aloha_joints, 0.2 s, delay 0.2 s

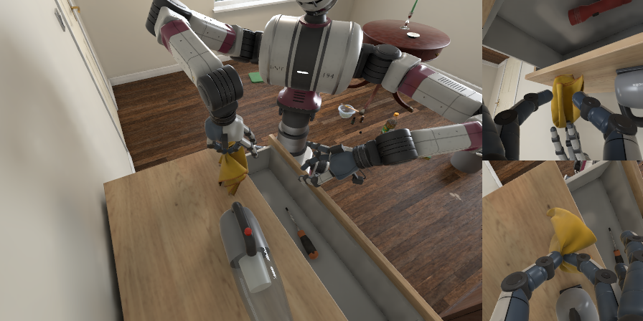R joints 125 24 61 85 -51 -92 -62, 504 -146 350, -25 -7 -97, -37 93 3, 0, tips 0 -9 145, 23 78 145, 0 8 147, -23 77 145. L joints 86 57 96 116 -63 -50 -132, 465 78 290, 0 -77 -64, 100 0 0, 24, tips 0 22 145, 23 -103 129, 0 -20 146, -23 -101 131. Torso joints 242. Camera 962 45 826, -65 -21 -73, -31 95 0
[1.494, 0.989, 1.673, 2.020, -1.095, -0.880, -2.305, 0.19, 0.000, 0.022, 0.145, 0.023, -0.103, 0.129, 0.000, -0.020, 0.146, -0.023, -0.101, 0.131, 2.176, 0.421, 1.071, 1.490, -0.888, -1.611, -1.078, 0.00, 0.000, -0.009, 0.145, 0.023, 0.078, 0.145, 0.000, 0.008, 0.147, -0.023, 0.077, 0.145, 0.242]

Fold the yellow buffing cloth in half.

[1.494, 0.988, 1.672, 2.020, -1.095, -0.880, -2.305, 0.19, 0.000, 0.022, 0.145, 0.023, -0.103, 0.129, 0.000, -0.020, 0.146, -0.023, -0.103, 0.128, 2.109, 0.530, 1.046, 1.461, -0.899, -1.566, -1.218, 0.00, 0.000, 0.018, 0.128, 0.023, 0.078, 0.145, 0.000, -0.033, 0.117, -0.023, 0.077, 0.145, 0.242]
